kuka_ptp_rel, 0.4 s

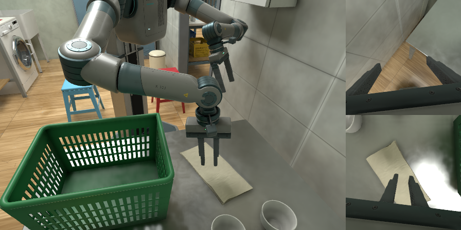R joints 65 60 -78 88 76 -73 99, 636 -457 79, 12 4 -99, -93 -33 -13, 30. L joints 67 15 -83 118 45 -104 95, 545 -16 152, 42 0 -91, 0 -100 0, 128. Torso joints 703. Camera 764 -921 589, -41 71 -57, 86 50 0

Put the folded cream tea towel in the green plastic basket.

R: PTP_REL {A1 -4.04, A2 2.33, A3 0.92, A4 13.96, A5 -6.74, A6 -3.39, A7 38.34}
